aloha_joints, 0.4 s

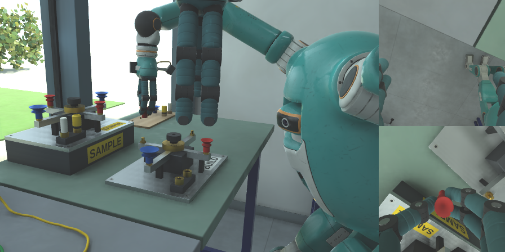R joints 144 51 -110 89 122 -70 -59, 545 -74 949, 3 6 -100, -43 90 4, 7, tips 0 -13 143, 12 12 146, -12 10 144. L joints 45 130 -9 94 128 -98 101, 392 465 1088, 0 0 -100, 0 -100 0, 126, tips 0 75 145, 12 -74 147, -12 -74 147. Torso joints 384. Base. Camera 390 826 1150, 3 -96 -26, -100 -4 3
[0.786, 2.261, -0.151, 1.648, 2.229, -1.702, 1.759, 1.00, 0.000, 0.075, 0.145, 0.012, -0.074, 0.147, -0.012, -0.074, 0.147, 2.506, 0.892, -1.923, 1.555, 2.131, -1.228, -1.024, 0.05, 0.000, -0.013, 0.143, 0.012, 0.012, 0.146, -0.012, 0.010, 0.144, 0.384, 0.000, 0.000, 0.000]

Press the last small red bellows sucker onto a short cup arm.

[0.784, 2.260, -0.151, 1.649, 2.228, -1.700, 1.760, 1.00, 0.000, 0.075, 0.145, 0.012, -0.074, 0.147, -0.012, -0.074, 0.147, 2.508, 0.689, -1.878, 1.457, 2.160, -1.205, -0.912, 0.00, 0.000, 0.004, 0.135, 0.012, -0.005, 0.138, -0.012, 0.000, 0.140, 0.385, 0.000, 0.000, 0.000]
